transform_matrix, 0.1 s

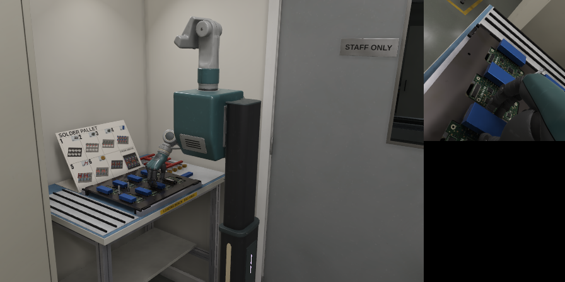R 417 -133 50, 0 0 -100, 3 100 0, 24, tips 15 27 124, 24 66 126, 7 66 126, -10 43 56, -22 42 50. Base. Camera -653 1017 669, 54 -80 -26, -83 -56 2
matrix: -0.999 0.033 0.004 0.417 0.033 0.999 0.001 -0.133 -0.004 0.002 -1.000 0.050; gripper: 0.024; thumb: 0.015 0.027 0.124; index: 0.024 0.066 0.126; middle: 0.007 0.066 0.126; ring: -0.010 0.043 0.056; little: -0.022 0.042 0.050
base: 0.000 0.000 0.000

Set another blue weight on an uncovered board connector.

matrix: -0.999 0.033 0.005 0.417 0.033 0.999 0.002 -0.133 -0.005 0.002 -1.000 0.050; gripper: 0.009; thumb: 0.017 0.041 0.121; index: 0.023 0.058 0.124; middle: 0.006 0.059 0.123; ring: -0.010 0.044 0.056; little: -0.021 0.041 0.051
